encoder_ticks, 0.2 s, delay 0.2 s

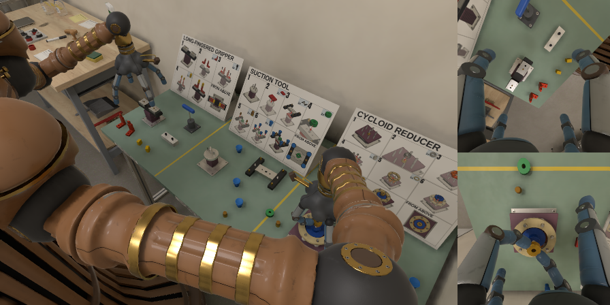R joints 62 98 -118 106 90 -61 77, 624 -406 98, 0 0 -100, 82 -57 0, 22, tips 0 -21 162, 123 0 175, -1 21 162, -116 0 177. L joints -90 -61 99 133 74 -115 126, 449 446 214, 0 0 -100, 0 -100 0, 195, tips 0 110 179, 110 0 179, 0 -110 179, -110 0 179. Torso joints 421. Base. Camera 184 -621 900, 37 57 -73, 81 -59 -6
2752,3159,711,3251,3072,1350,2923,22,0,-21,162,123,0,175,-1,21,162,-116,0,177,1030,1349,3178,3561,2885,735,3485,195,0,110,179,110,0,179,0,-110,179,-110,0,179,421,0,0,2048

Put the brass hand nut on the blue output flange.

2750,3154,708,3247,3069,1351,2923,7,0,-15,159,129,0,171,1,13,157,-115,0,177,1030,1349,3178,3561,2885,735,3485,195,0,110,179,110,0,179,0,-110,179,-110,0,179,421,0,0,2048
